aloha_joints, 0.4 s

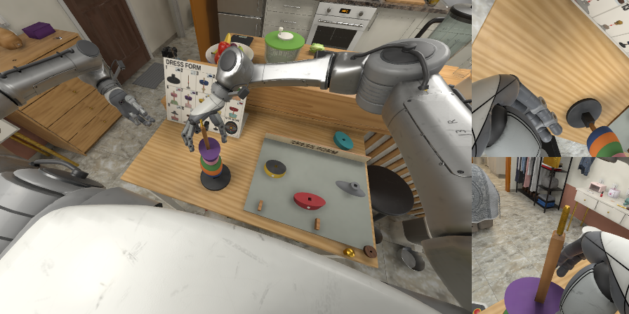R joints 92 13 -92 77 -37 61 124, 379 202 241, -34 -17 -93, -54 84 4, 90, tips 10 -2 134, 25 105 135, 7 105 135, -11 43 71. L joints 13 86 -18 91 134 -95 78, 427 469 226, -31 -95 -7, -2 -7 100, 27, tips 14 -23 134, 25 -66 137, 7 -67 137, -11 -43 72. Torso joints 813. Base. Camera 120 25 656, 49 16 -86, 31 -95 0
[0.221, 1.495, -0.306, 1.594, 2.331, -1.659, 1.365, 0.26, 0.014, -0.023, 0.134, 0.025, -0.066, 0.137, 0.007, -0.067, 0.137, -0.011, -0.043, 0.072, 1.610, 0.235, -1.608, 1.346, -0.642, 1.072, 2.166, 0.87, 0.010, -0.002, 0.134, 0.025, 0.105, 0.135, 0.007, 0.105, 0.135, -0.011, 0.043, 0.071, 0.813, 0.000, 0.000, 0.000]

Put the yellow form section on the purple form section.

[0.221, 1.496, -0.306, 1.596, 2.331, -1.658, 1.366, 0.26, 0.014, -0.023, 0.134, 0.025, -0.066, 0.137, 0.007, -0.066, 0.137, -0.011, -0.043, 0.072, 1.652, 0.102, -1.571, 0.985, -0.535, 1.247, 2.060, 0.88, 0.010, -0.003, 0.134, 0.026, 0.105, 0.135, 0.007, 0.105, 0.135, -0.011, 0.043, 0.072, 0.813, 0.000, 0.000, 0.000]
